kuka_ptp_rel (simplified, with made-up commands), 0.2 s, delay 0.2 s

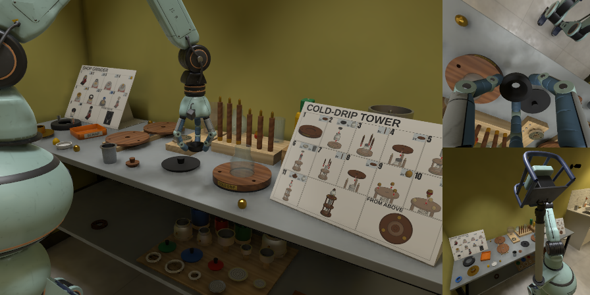R joints 27 32 113 7 29 -123, 386 -206 138, 0 0 -100, 0 100 0, 50, tips 0 -33 146, 28 16 146, -29 16 146. Torso joints 280. Base. Camera -381 -791 473, 79 51 -34, 54 -84 0

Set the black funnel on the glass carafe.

PTP_REL {A1 0.77, A2 3.01, A3 -7.70, A4 -0.49, A5 4.67, A6 -0.07}
GRIP(34.8)
